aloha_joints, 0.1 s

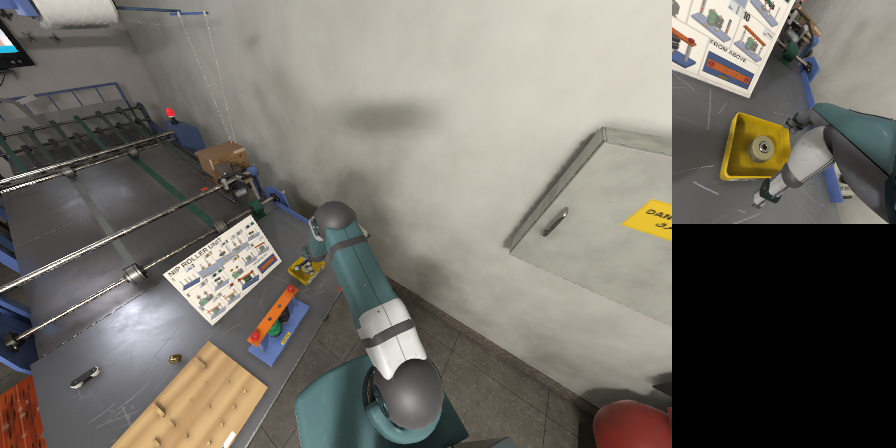R joints -4 64 93 -14 0, 668 60 117, 1 0 -100, 100 7 1, 96, tips 15 -12 123, 24 106 124, 6 106 126. Torso joints 936. Base. Camera 18 146 993, 68 -24 -69, -33 -94 0
[-0.073, 1.116, 1.622, -0.253, -0.001, 1.00, 0.015, -0.012, 0.123, 0.024, 0.106, 0.124, 0.006, 0.106, 0.126, 0.936, 0.000, 0.000, 0.000]

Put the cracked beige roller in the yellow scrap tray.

[-0.071, 0.982, 1.812, -0.300, -0.003, 1.00, 0.015, -0.012, 0.123, 0.024, 0.106, 0.124, 0.006, 0.106, 0.126, 0.936, 0.000, 0.000, 0.000]
